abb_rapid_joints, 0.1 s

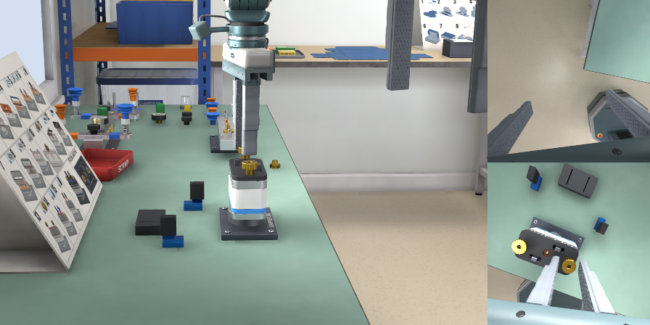R joints 94 29 -100 100 -88 82 -104, 609 -118 129, 0 0 -100, -10 -99 0, 34. L joints 89 52 -64 90 89 -115 37, 622 403 308, 0 0 -100, 0 -100 0, 128. Torso joints 680. Base. Camera 1125 1062 439, -39 -89 -26, -92 40 1
T_ROB_R: MoveAbsJ [94.0,29.4,-99.6,100.0,-88.4,81.7,-103.9], vmax, fine, tool0;
T_ROB_R: g_MoveTo 34.0;
T_ROB_L: MoveAbsJ [89.1,52.4,-63.8,90.0,89.4,-115.3,37.4], vmax, fine, tool0;
T_ROB_L: g_MoveTo 128.0;
Set_torso [679.9];
Set_base [0.0,0.0,0.0];

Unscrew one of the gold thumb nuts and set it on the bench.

T_ROB_R: MoveAbsJ [94.0,29.2,-99.7,99.7,-88.3,81.8,-68.5], vmax, fine, tool0;
Set_base [-0.3,0.0,0.0];
